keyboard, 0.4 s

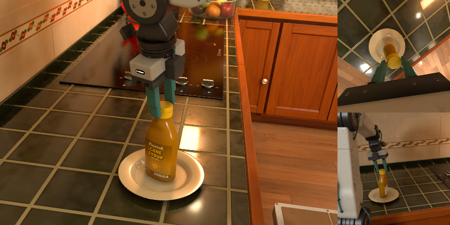R 5 330 656, 12 98 17, 53 -21 82, 41. Camera 511, 2 47 88, 100 -5 0

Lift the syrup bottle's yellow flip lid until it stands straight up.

> d2 r4 w2 k12 j7 x40
